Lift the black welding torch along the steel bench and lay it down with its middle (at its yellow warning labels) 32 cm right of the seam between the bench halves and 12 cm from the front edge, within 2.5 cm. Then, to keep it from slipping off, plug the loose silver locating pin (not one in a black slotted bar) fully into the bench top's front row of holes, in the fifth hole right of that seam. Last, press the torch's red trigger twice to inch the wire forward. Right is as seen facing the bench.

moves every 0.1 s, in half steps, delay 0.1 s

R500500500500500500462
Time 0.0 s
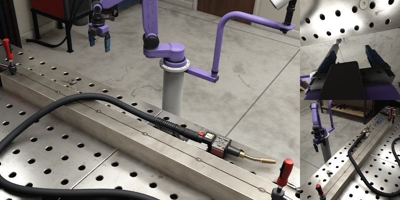C535 R441735696500600500418500558094e503653705

R493506496
R479518492
R462530486
R446542479
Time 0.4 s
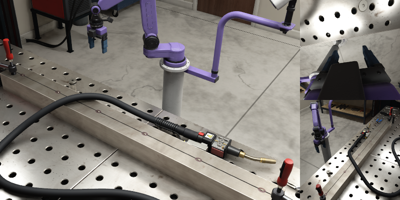C535 R437737695500600500418500558062e500653704

R436550475
R431556473
R429556472
R431554473
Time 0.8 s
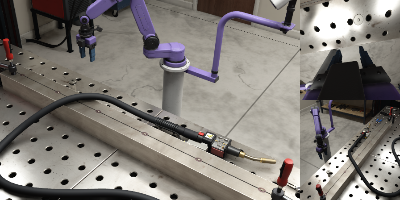C535 R423749689501600500418500558056e482657700

R436550476
R442544478
R451538483
R460530485
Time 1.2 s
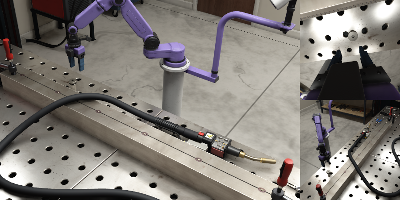C535 R409760684501600500418500558056e466666695

R472522488
R481514493
R488508497
hold
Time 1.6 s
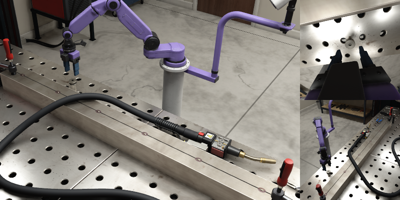C535 R403764682500600500418500558056e460671693

hold
R500502500
R501516498
R502534499
R502544499
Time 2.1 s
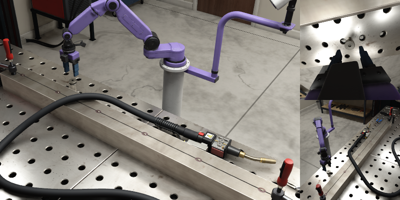C535 R403766682500600500418500558056e458672693

R502550501
R500544500
R500536500
R500526500
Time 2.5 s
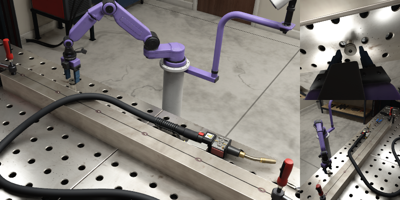C535 R404776682500600500418500558056e454676692

R500516500
R500508500
hold
hold
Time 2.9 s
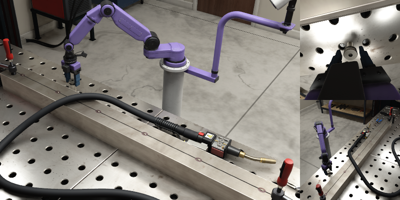C535 R404780682500600500418500558056e453678692

R500500500500500500460
R500500500500500500460
R500500500500500500460
hold
R500500500500500500460
R500500500500500500490
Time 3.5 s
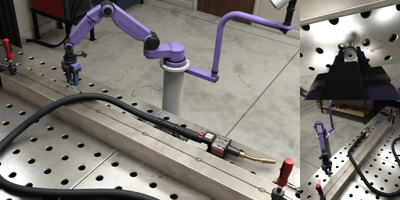C535 R404780682500600500418500558040e453678692

R500500500500500500490
R500500500500500500490
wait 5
R503484505
R507472514
R513478537
R523488554
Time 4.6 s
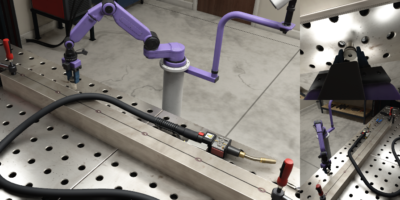C535 R405777684500600500418500557040e454676693

R524494556
R520498549
R515506537
R510514525
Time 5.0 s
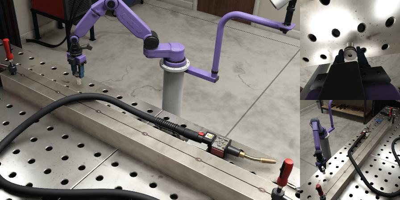C535 R409777696500600500418500558040e457672700

R507516512
R503514505
hold
R498500499
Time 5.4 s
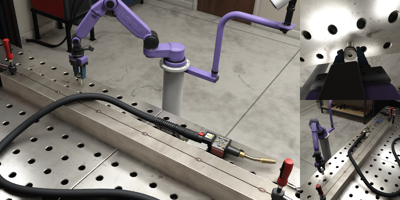C535 R411780698500600500418500558040e456673702

R498498499
hold
R500500500500500500516
hold
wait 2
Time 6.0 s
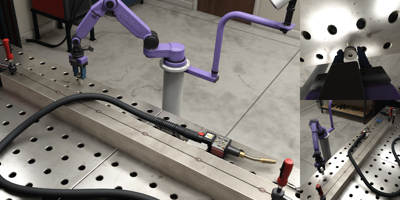C535 R410780698500600500418500558057e456674702

R500496500
R500480500
R500458500
R502430499
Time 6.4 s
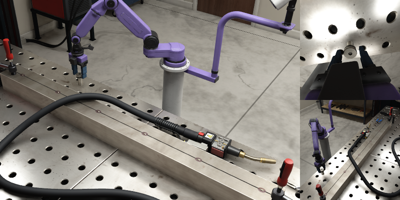C535 R410777698500600500418500558056e457672702

R508412494500502500500
R529416479500506500500
R552432460501512498500
R570460446501516498500
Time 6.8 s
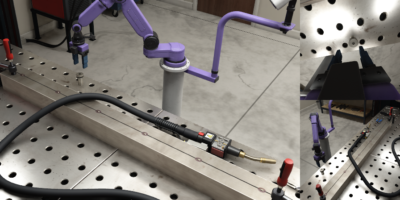C535 R415759695499600500420500560056e468664701

R581486439500520500500
R584498436500520500500
R586502434501520498538
R586504434501520498500
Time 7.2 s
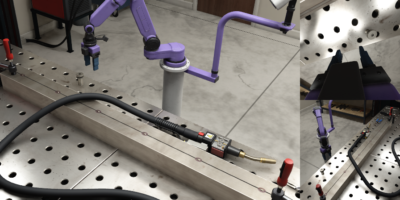C535 R433756681499600500430499572056e483657695

R584502436501520498500
R584502436499520498500
R586502436498520499500
R586502436501520498500
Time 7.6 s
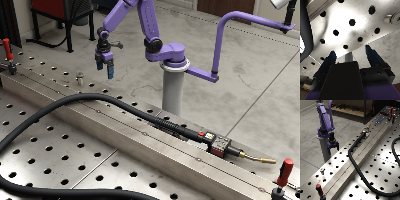C535 R452756666500600500442500582094e495654688

R584502436501520498500
R584502436501520498500
R586500436499520498500
R586500434498520499500e538498483
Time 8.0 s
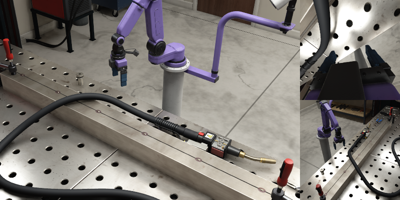C535 R471757652501600501456499590094e507653683

R584502434500520500500
R584502436501520498500
R584502436499520498500
R586502434499520498500
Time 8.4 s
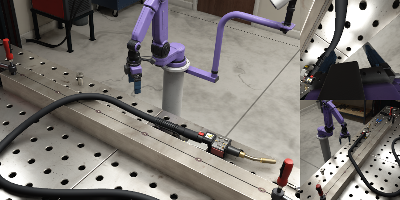C535 R490757637501600501470499595094e515653678

R586502434501520498500
R584502436500520500500
R584500436498520499500
R584500434499520498500
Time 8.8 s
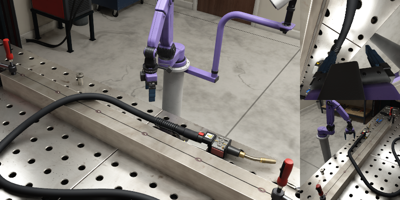C535 R509757623501600501485499599094e523653669

R584502434499520498500
R584502436498520499500
R584502436500520500500
R584502434501520498500
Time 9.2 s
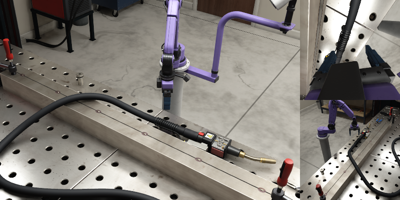C535 R528758608502600500501500600094e531655659

R586502434499520498500
R586500436498520499500
R584502436498520499500
R584506436499522498500
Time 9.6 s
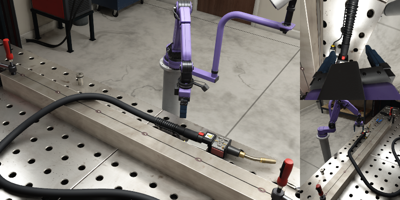C535 R547758594502600500517500599094e541658647

R584510436499522498500
R581520437498522499500
R579528438498524499500
R571534445498524499500
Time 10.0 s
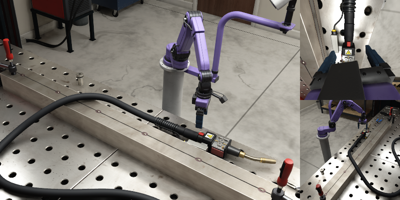C535 R566762579502600499534500594094e552665636

R561538452499522498500
R547536463499518498500
R534530472500516500500
R524522480500510500500
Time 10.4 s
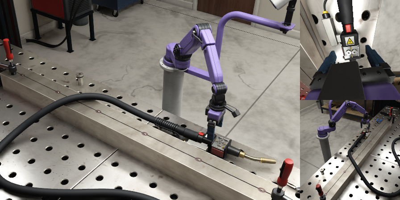C535 R579769570503600499548500588094e561675626

R516516486498506499500
R508508492498504499500
hold
hold
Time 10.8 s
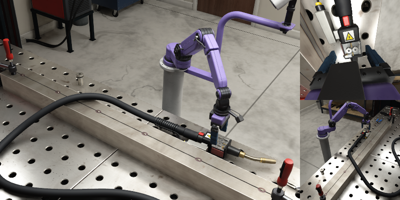C535 R582772567503600498552500585094e564679622

hold
R503514505500498500500
R507530506500496500500
R507546504500496500500
R502554501
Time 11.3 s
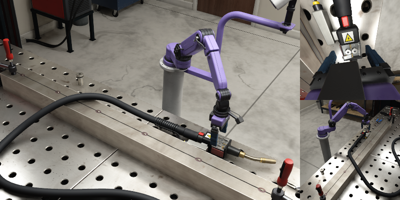C535 R582775568503600498551500586094e565680622

R502554501
R502548499
R502538499
R501530498
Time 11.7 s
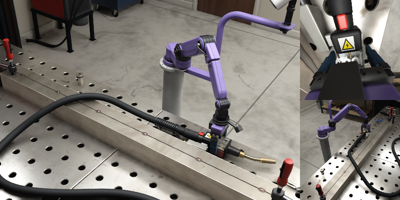C535 R583787568503600498551500586094e566686618

R500522500
R500514500
R500508500
hold
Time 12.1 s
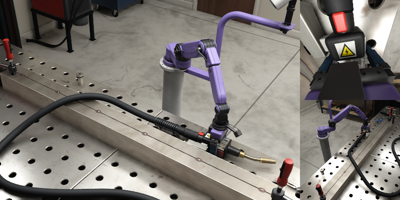C535 R583792568503600498551500586094e567689616

hold
R500500500500500500460
R500500500500500500460
R500500500500500500460
hold
R499500502500500500460
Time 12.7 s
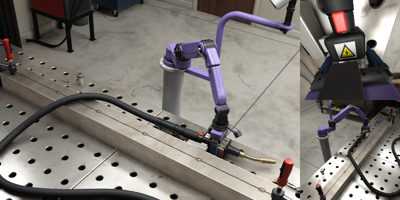C535 R583793567503600498551500586082e567690616

R499500502500500500490
R499500502500500500490
R499500502500500500490
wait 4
R499486502499500496500
R499472502498500491500
R496448501499502487500
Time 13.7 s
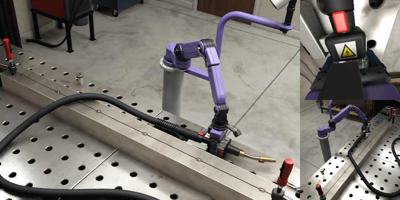C535 R583792568505600498550499586082e567689616

R492426498498504485500
R472404503496504482500
R451404512496502482500
R429414516496502484500
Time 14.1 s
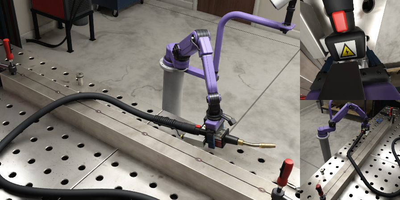C535 R579778569517598495552495585082e560680621

R420426522497502487500
R415430523497502489500
R413432524497502489500
R410438525498500491500
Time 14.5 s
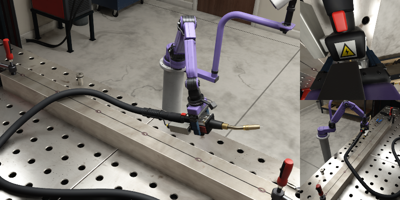C535 R562764574528596492555491583082e545668630

R408444527498498491500
R407448531498498493500
R402452532499498496500
R402458534501496496500
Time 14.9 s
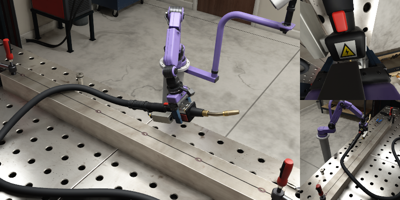C535 R543754581534594490556489582082e533662640

R399462535501494496500
R400468539
R402470542501492498500
R404474549500490500500
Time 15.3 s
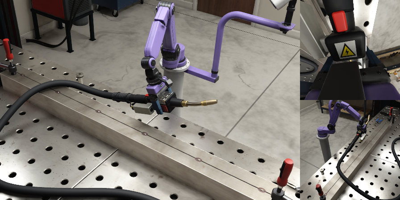C535 R522748589537593491556486581082e522659647

R403478553499486502500
R407486560501484502500
R411490563503482505500
R416494566503480505500
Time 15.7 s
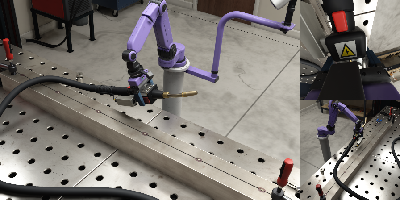C535 R503747602537593495553483583082e513658653

R418496567501478504500
R419500569500478506500
R423504570502478507500
R429508572502476507500
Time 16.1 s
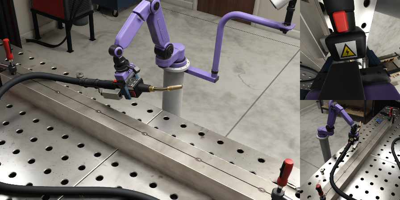C535 R486749617533594502546482587083e505658658

R433512573502476507500
R439516571502480507500
R447516565502482507500
R455516560504486509500
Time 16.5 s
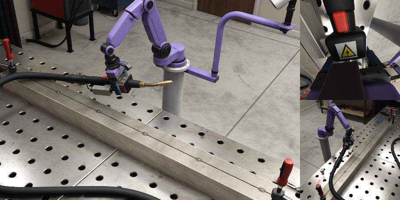C535 R473754633527596509534482592082e499658663

R457514559504488509500
R458514557504490509500
R458516555504492509500
R457522551505492512500
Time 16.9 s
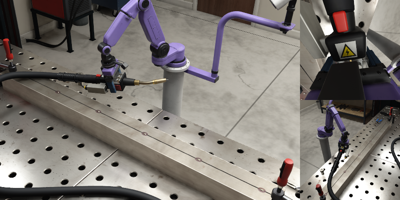C535 R465759646520597513527482595082e495659667

R458530547505494514500
R463538538504496516500
R466542532504500518500
R471542523504502518500
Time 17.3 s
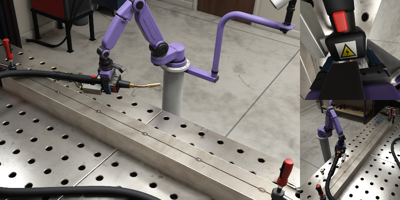C535 R457769655509598518523481595082e489660668

R475538516504502516500
R480532511503502513500
R483526510501502511500
R488516505500502508500
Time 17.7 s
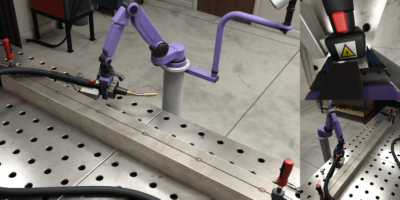C535 R452780660498598521525480595082e482665664

R491508502498504506500
R496498501
R498492499
hold
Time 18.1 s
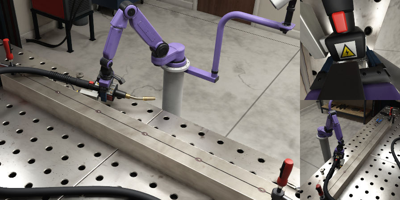C535 R451783660495598521526481595082e480667663

hold
R498504499499504504500
R498516501498502506500
R499518502497502505500
R502514501497502503500
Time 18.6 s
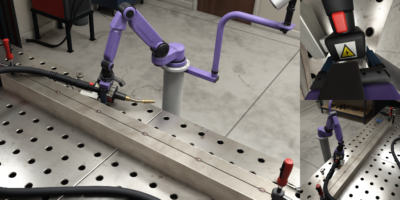C535 R450787661491597521526482595082e478668661

R502508499
R502512501498502501514
R504512499
hold
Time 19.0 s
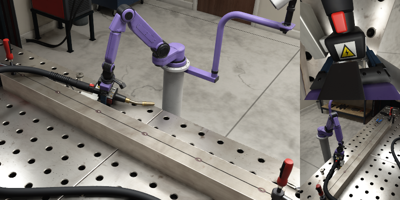C535 R450789661489597522527482595082e477670660

hold
hold
hold
R502502501
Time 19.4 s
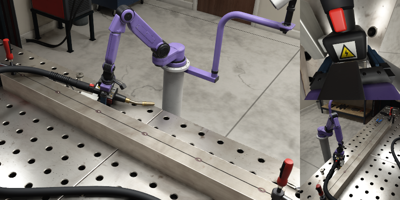C535 R451790661490597520528483595094e476671660

hold
hold
hold
R503482497
R506460491498500499500
